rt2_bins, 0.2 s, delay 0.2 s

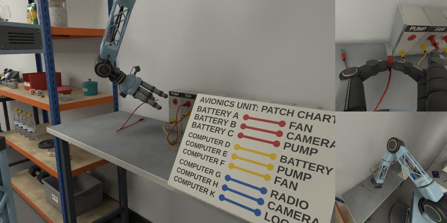R 698 -231 158, 57 -52 -63, -58 -80 14, 6, tips 0 -17 159, 30 102 174, 0 12 161, -30 94 177. Base. Camera -469 -713 412, 92 31 -24, 32 -95 -1

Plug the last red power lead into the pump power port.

0 111 105 135 129 127 143 255 128 131 126 128 128 128 128 124 124 128 128 128 128 128 128
